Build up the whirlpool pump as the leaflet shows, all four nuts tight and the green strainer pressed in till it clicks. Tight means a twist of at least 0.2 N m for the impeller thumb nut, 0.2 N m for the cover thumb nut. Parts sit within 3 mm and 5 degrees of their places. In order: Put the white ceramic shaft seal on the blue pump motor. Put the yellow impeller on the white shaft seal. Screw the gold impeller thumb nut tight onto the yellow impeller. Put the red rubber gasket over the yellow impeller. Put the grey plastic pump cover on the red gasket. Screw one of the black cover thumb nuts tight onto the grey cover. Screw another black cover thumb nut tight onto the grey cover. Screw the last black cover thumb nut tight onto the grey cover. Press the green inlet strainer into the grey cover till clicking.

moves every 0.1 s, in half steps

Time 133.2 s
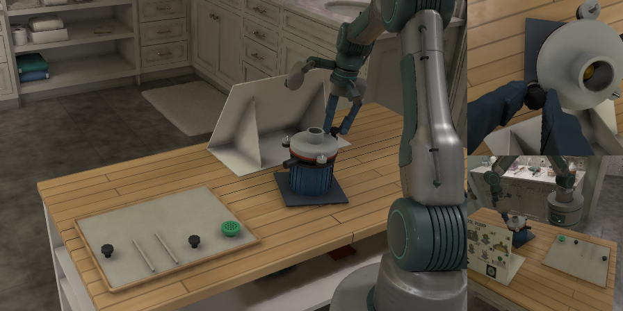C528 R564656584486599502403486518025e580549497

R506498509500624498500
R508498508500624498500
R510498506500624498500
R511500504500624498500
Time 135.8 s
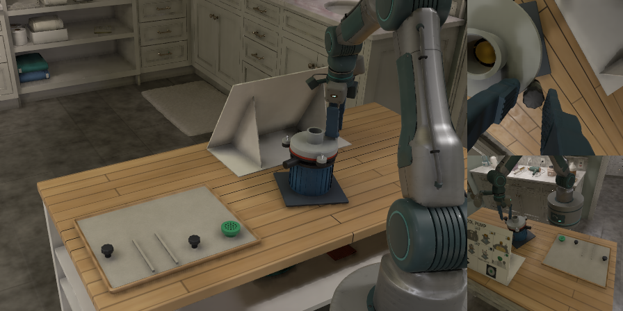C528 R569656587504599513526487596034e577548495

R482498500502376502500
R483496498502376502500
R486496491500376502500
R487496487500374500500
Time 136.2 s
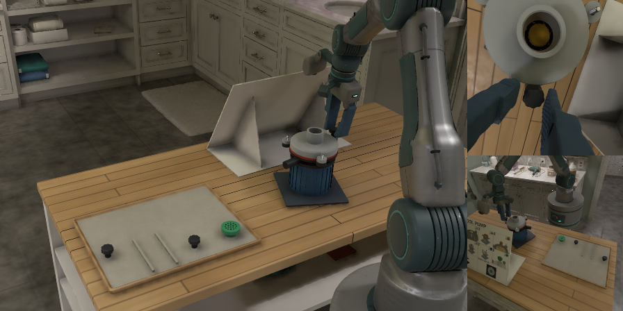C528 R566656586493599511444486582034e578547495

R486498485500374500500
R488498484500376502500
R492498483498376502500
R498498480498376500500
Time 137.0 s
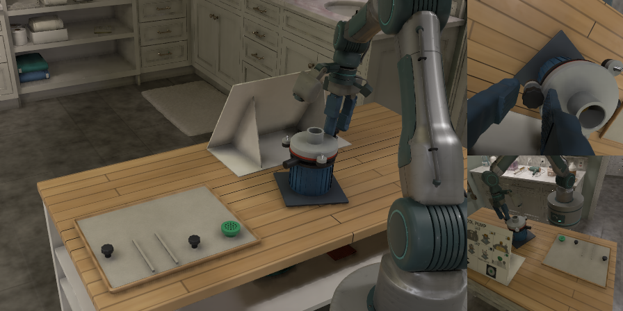C528 R565656580490599491429486431034e579551500

R513498485498376498500
R516498490500376500500
R515498495500376500500
R516498498500376498500
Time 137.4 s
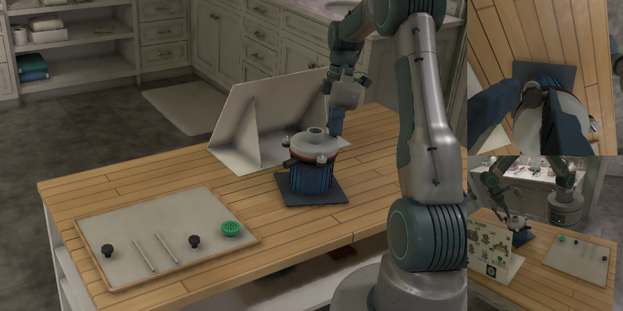C528 R568656579498599487496486401034e578552501

R515500501500374498500
R515500505500376498500
R514500507500376500500
R510498510502376500500
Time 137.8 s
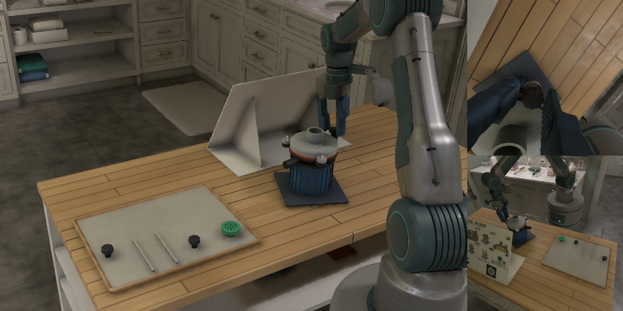C528 R571657580510599491580486441034e576552501

R507498511502384500500
R501496506502424498500
R497496503500468498477
R496498501
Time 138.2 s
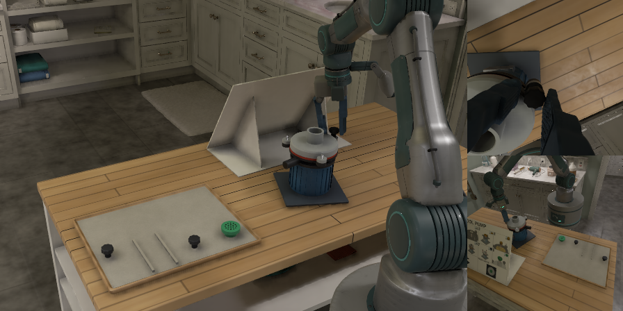C528 R571656582514599497597486482026e575551499

R498500500
hold
R500500500502502502500
hold
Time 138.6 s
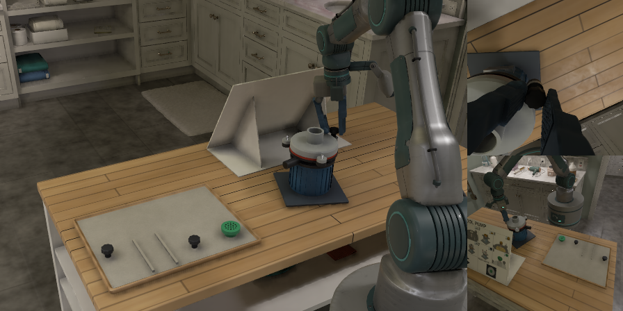C528 R571656582514599497597485482025e575551499

hold
R499500494500548502500
R495500489500598502500
R491500488500626502500
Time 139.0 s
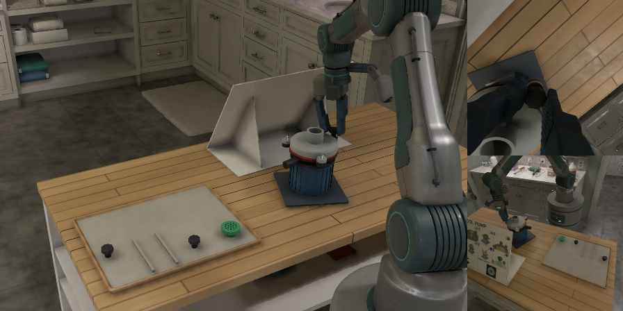C528 R571656581512599492582485444025e575552500

R489500488502626502500
R488500491502626500500
R488500492500626500500
R487500495500628502500
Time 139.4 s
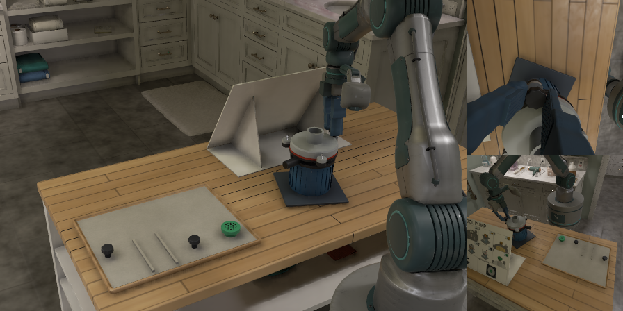C528 R568656580502599486510486402025e576553502

R487500497500628502500
R488500501500626502500
R491500504500626500500
R491500506500628500500
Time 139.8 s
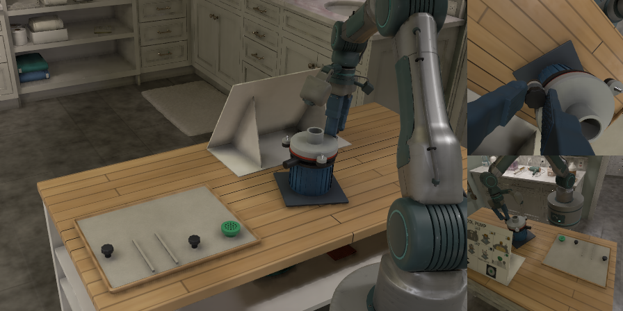C528 R565657581490599490432486428025e579553502

R494500508500628500500
R496500509500626500500
R498500509500626500500
R500500510500628500500
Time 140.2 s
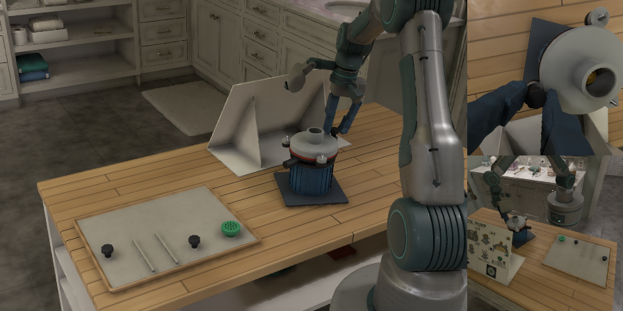C528 R564657584486599501401486506025e580550499

R502500510500628500500
R506500507500626500500
R507500505500626500500
R511500504500626498500
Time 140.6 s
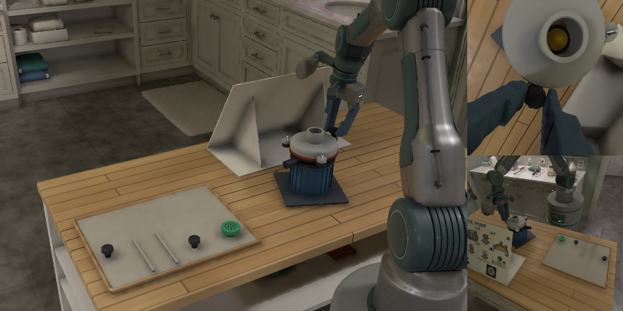C528 R566657586490599510433486572025e579548495

R513500501500628498500
R512500497500628500500
R513500495500626500500
R511500493500626500500
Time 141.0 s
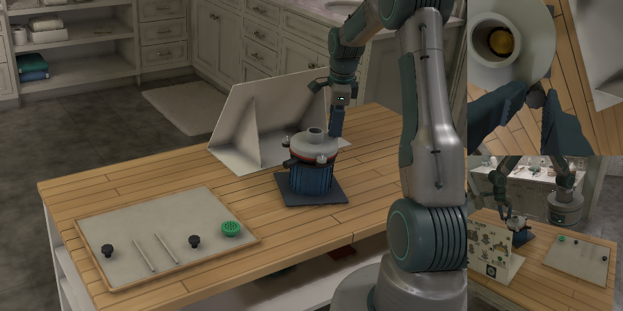C528 R569657586503599514523486596025e577547494

R510500492500626500500
R510500490500626500500
R508500488500618500500
R504500491500578500500
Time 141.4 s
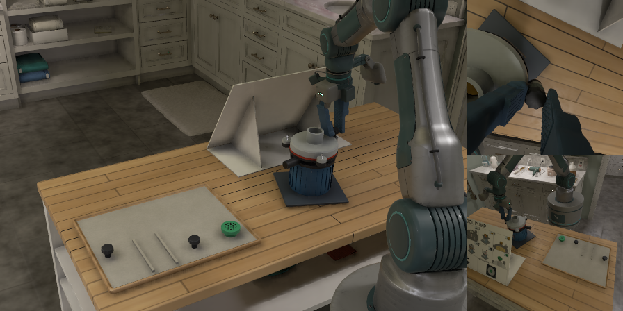C528 R571657584512599507586486549025e576549496

R501498496500534500514
R502496500500508500509
R502494500
R503492497
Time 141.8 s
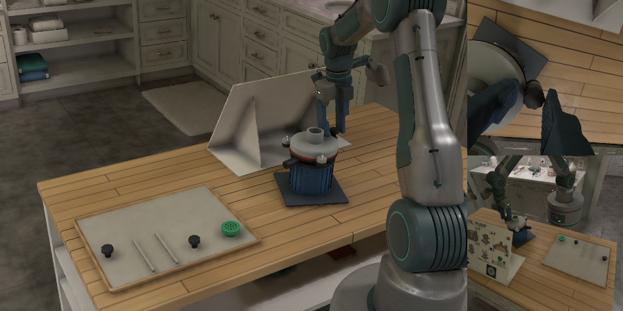C528 R572656585513599506589486543034e575549497

R502494498
hold
hold
hold
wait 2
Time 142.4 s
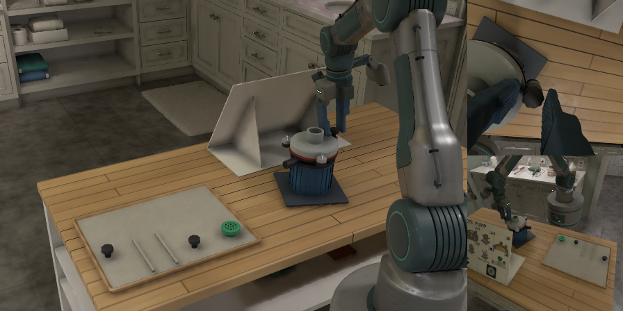C528 R572656585513599506589486543034e576549496

R497496503500452500500
R492498508500402500500
R488498509500376500500
R483498506500376500500
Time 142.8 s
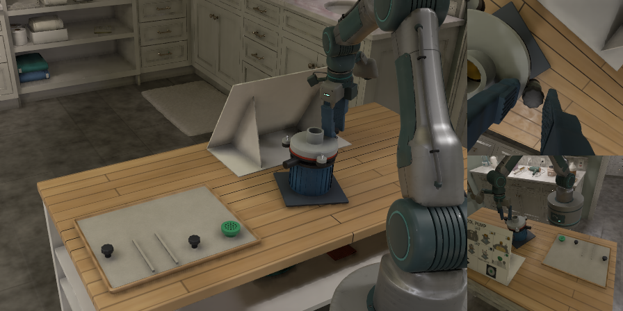C528 R571656586508599511555486582034e576548495

R482496504500376502500
R482496500500374502500
R483496496500374502500
R484496491500376502500
